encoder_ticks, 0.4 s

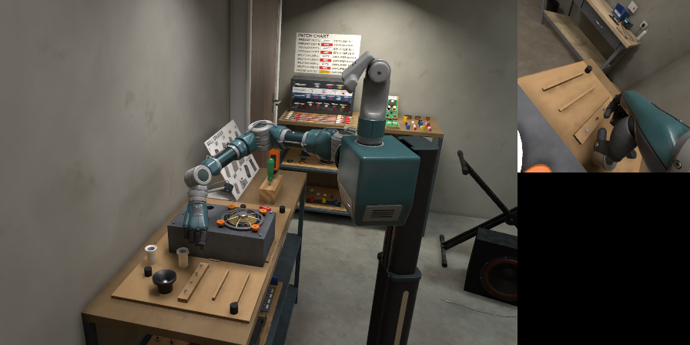R joints 85 45 -100 90 117 -52 -59, 536 -78 108, 2 0 -100, -1 100 0, 10, tips 17 29 106, 18 65 108, 6 43 75, -10 40 66, -21 39 59. Torso joints 758. Base. Camera 469 1099 836, -9 -92 -37, -100 8 2
3013,2555,911,3072,3380,1457,1382,10,17,29,106,18,65,108,6,43,75,-10,40,66,-21,39,59,758,0,0,2048

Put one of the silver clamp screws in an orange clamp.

2935,2512,917,2993,3386,1473,1308,10,17,29,106,18,65,107,6,43,75,-10,40,66,-21,39,59,761,0,0,2048
